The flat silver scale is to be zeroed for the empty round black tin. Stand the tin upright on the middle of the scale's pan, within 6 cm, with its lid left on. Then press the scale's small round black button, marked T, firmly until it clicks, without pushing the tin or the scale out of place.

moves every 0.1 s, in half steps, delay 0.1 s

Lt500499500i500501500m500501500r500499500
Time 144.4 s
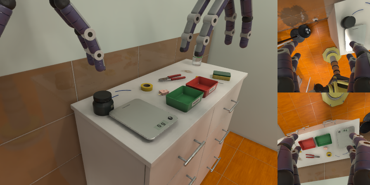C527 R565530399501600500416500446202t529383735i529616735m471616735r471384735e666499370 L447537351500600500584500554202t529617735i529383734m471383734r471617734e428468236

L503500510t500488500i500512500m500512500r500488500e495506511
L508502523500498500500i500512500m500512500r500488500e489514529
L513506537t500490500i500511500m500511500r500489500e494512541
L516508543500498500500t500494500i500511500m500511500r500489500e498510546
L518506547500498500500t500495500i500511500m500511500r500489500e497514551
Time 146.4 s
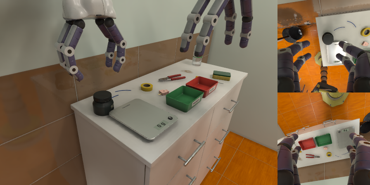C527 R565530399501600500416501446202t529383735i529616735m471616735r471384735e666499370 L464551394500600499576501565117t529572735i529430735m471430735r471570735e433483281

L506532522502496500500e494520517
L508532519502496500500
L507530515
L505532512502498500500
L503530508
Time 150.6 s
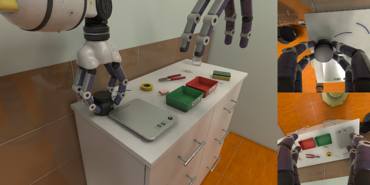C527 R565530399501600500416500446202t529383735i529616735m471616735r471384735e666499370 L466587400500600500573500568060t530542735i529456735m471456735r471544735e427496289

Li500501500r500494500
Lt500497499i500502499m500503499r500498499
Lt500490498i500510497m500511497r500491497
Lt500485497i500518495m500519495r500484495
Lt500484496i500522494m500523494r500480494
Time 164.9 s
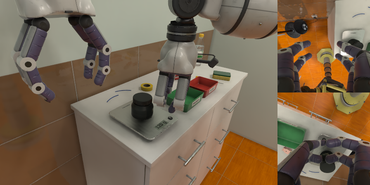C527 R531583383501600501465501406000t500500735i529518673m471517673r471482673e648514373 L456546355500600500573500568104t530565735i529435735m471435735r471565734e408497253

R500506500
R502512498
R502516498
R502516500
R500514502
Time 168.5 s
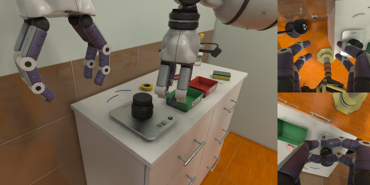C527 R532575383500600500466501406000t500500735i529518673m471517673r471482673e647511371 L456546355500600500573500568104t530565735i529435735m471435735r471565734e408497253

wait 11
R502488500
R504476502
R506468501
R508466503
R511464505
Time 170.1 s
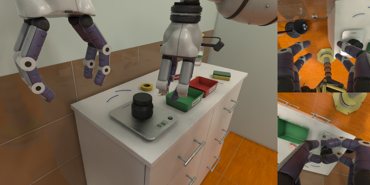C527 R533570383500600500465501406000t500500735i529518673m471517673r471482673e648509371 L456546355500600500573500568104t530565735i529435735m471435735r471565734e408497253

R515462507e509480493
R521460510e513478493
R525456512e516480495
R530458515e520482496
R534458519
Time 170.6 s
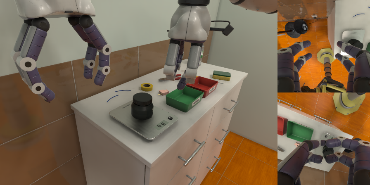C527 R538560386500600500466500406000t500500735i529518673m471517673r471482673e651505369 L456546355500600500573499568104t530565735i529435735m471435735r471565734e408497253

R538458519
R540460518
R544462520
R548462524e534478497
R549466526e539460486
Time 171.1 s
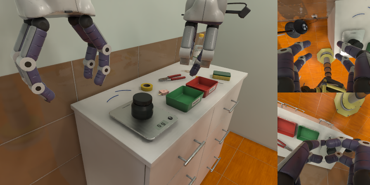C527 R548549391500600501466500406000t500500735i529518673m471517673r471482673e659501370 L456546355500600500573499568104t530565735i529435735m471435735r471565734e408497253

R549466526e539460484
R548470524e535476493
R547474526e532488499
R542478522
R536482517
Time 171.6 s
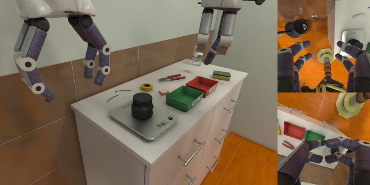C527 R561541397500600500466500406000t500500735i529518673m471517673r471482673e669494368 L456546355500600500573499568104t530565735i529435735m471435735r471565734e408497253

R521490510
R507498505
hold
hold
Ri500500501m500500501
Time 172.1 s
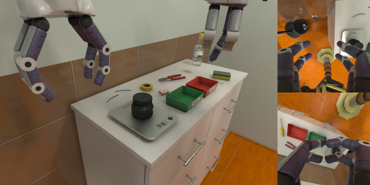C527 R565539399500600500466500406000t500500735i529518673m471517673r471482673e673494368 L456546355500600500573500568104t530565735i529435735m471435735r471565734e408497253

Rt504483506i500505517m500506518r500495517
Rt512450512i500531548m500532549r500469548
Rt519419508i500572558m500573559r500428559
Rt521416497i500588538m500589538r500411538
Rt514444492
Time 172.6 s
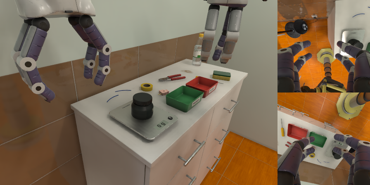C527 R565539399500600501466501406112t516432746i529570732m471570733r471431732e672493368 L456546355500600500573500568104t530565735i529435735m471435735r471565734e408497253

Rt509465490i500530498m500530498r500470498
Rt505484494i500509499
hold
hold
Rr500499500
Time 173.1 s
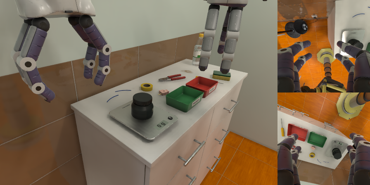C527 R565539399500600500466501406202t529383735i529617735m471617735r471384734e672493368 L456546355500600500573500568104t530565735i529435735m471435735r471565734e408497253

hold
hold
hold
hold
hold
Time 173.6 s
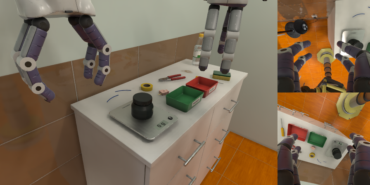C527 R565539399500600500466501406202t529383735i529617735m471617735r471383734e672493368 L456546355500600500573500568104t530565735i529435735m471435735r471565734e408497253

hold
hold
hold
hold
hold
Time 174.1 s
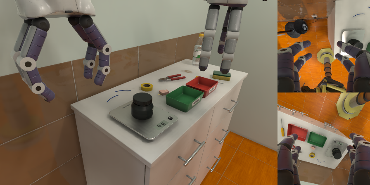C527 R565539399500600500466501406202t529383735i529617735m471617735r471383734e672493368 L456546355500600500573500568104t530565735i529435735m471435735r471565734e408497253

done
